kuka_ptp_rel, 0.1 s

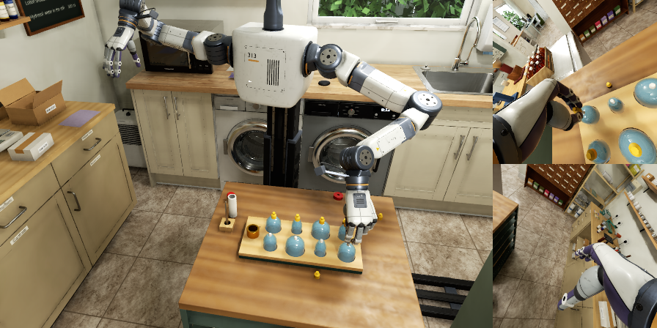R joints 73 101 -37 124 -83 85 -153, 378 -420 433, 0 0 -100, 100 0 0, 96, tips 15 -12 123, 21 106 124, 4 106 125, -13 107 122, -28 104 102. L joints 35 71 -49 106 38 -63 64, 537 429 103, 0 0 -100, -91 -40 0, 7, tips 15 -34 124, 24 -55 125, 6 -58 125, -10 -43 56, -22 -42 51. Torso joints 840. Base. Camera 1286 469 818, -75 -36 -55, -42 91 -2

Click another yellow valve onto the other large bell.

L: PTP_REL {A1 -0.06, A2 -0.36, A3 -0.10, A4 -0.28, A5 -0.32, A6 0.06, A7 0.06}
L: GRIP(0.0)
